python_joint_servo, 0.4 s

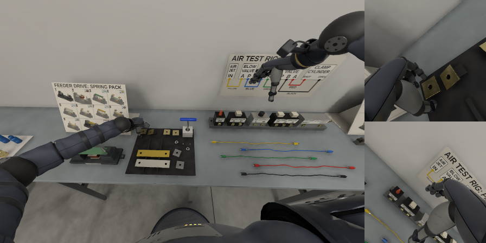R joints 2 111 11 117 95 -60 34, 468 -381 357, 0 0 -100, 100 0 0, 96, tips 15 -12 123, 21 106 124, 4 106 125, -13 107 122, -28 104 102. L joints 63 38 -85 88 36 -50 55, 619 151 22, 4 0 -100, -98 20 -4, 32, tips 15 -14 124, 15 -79 125, 6 -43 74, -10 -41 66, -21 -39 60. Torso joints 767. Base. Camera 128 -14 621, 65 -12 -75, -18 -98 0
right.servo_j([0.043, 1.941, 0.190, 2.049, 1.659, -1.046, 0.600])
right.gripper.move(0.096)
right.move_thumb(0.015, -0.012, 0.123)
right.move_index(0.021, 0.106, 0.124)
right.move_middle(0.004, 0.106, 0.125)
right.move_ring(-0.013, 0.107, 0.122)
right.move_little(-0.028, 0.104, 0.102)
left.servo_j([1.095, 0.664, -1.492, 1.543, 0.635, -0.878, 0.967])
left.gripper.move(0.032)
left.move_thumb(0.015, -0.014, 0.124)
left.move_index(0.015, -0.079, 0.125)
left.move_middle(0.006, -0.043, 0.074)
left.move_ring(-0.010, -0.041, 0.066)
left.move_little(-0.021, -0.039, 0.060)
torso.move(0.767)
base.move(0.000, 0.000, 0.000)

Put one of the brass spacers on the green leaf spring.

left.servo_j([1.093, 0.664, -1.491, 1.542, 0.633, -0.876, 0.968])
left.gripper.move(0.025)
left.move_thumb(0.015, -0.019, 0.124)
left.move_index(0.014, -0.074, 0.125)
left.move_middle(0.007, -0.043, 0.074)
left.move_little(-0.021, -0.039, 0.059)
